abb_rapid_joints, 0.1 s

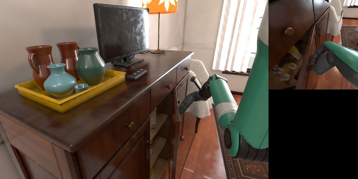R joints 72 1 100 26 -75 19, 368 -424 822, 49 36 -79, 23 -93 -28, 9, tips 21 44 153, 30 73 155, 6 73 154. Camera 179 407 1312, 49 -78 -39, -86 -51 -4
MoveAbsJ [72.2,0.7,100.5,26.0,-75.2,19.0], vmax, fine, tool0;
g_MoveTo 8.8;
Set_thumb [21.4,43.5,153.1];
Set_index [29.9,72.7,154.5];
Set_middle [5.5,72.7,154.3];

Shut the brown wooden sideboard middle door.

MoveAbsJ [66.1,-0.8,101.8,24.9,-71.3,24.7], vmax, fine, tool0;
g_MoveTo 9.0;
Set_thumb [21.5,43.1,153.2];
Set_index [29.9,72.4,154.5];
Set_middle [6.0,72.5,154.4];
